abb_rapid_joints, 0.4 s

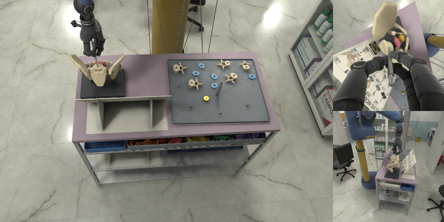R joints 55 127 -82 118 -63 8 -28, 184 -826 1180, 0 0 -100, -39 92 0, 0, tips 0 -9 175, 15 12 178, -15 2 174. Torso joints 945. Base. Camera 1013 -1221 2159, -34 38 -86, 67 74 6
MoveAbsJ [55.5,127.2,-82.0,118.3,-62.7,8.0,-28.3], vmax, fine, tool0;
g_MoveTo 0.0;
Set_thumb [0.0,-9.4,175.1];
Set_index [15.2,11.8,178.2];
Set_middle [-15.2,1.6,174.3];
Set_torso [945.1];
Set_base [0.0,0.0,0.0];

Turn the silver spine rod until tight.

MoveAbsJ [60.2,126.7,-83.4,117.2,-66.2,7.3,16.7], vmax, fine, tool0;
g_MoveTo 0.3;
Set_thumb [0.0,7.2,166.2];
Set_index [15.2,-6.9,170.1];
Set_middle [-15.2,-4.3,170.5];
Set_torso [946.2];
